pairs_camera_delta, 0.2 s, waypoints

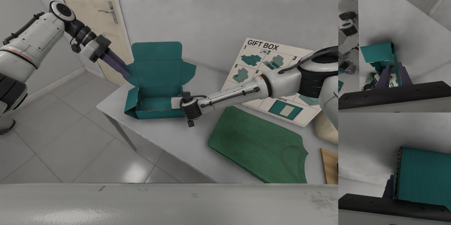R 69 -89 636, -4 -30 95, -100 4 -3, 9. L -194 -188 531, 62 50 61, 0 -77 63, 27. Base. Head 0 54. Camera 492, 0 -58 -81

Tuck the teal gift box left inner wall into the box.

R: position x=+0 y=+5 z=+8 rotation rx=+2.5 ry=+0.3 rz=+0.3 grip=-9 | L: position x=+0 y=+0 z=+1 rotation rx=-0.5 ry=+0.1 rz=+0.1 grip=+10 | base forward=+0 left=+0 turn_left=+0.0 | head pan=-0.1 tilt=+0.0
